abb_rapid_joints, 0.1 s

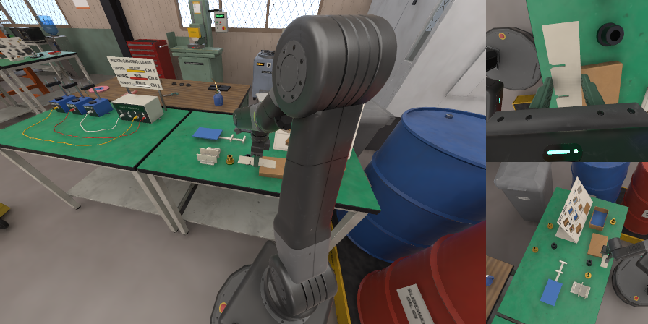R joints -56 23 94 0 59 -60, 361 322 117, 3 4 -100, 90 43 5, 45. Torso joints 405. Base. Camera -103 51 602, 59 44 -68, 60 -80 0
MoveAbsJ [-55.5,23.4,93.9,-0.2,59.4,-59.8], vmax, fine, tool0;
g_MoveTo 45.4;
Set_torso [405.1];
Set_base [0.0,0.0,0.0];

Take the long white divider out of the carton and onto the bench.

MoveAbsJ [-62.1,23.6,94.3,0.1,57.7,-54.1], vmax, fine, tool0;
g_MoveTo 40.5;
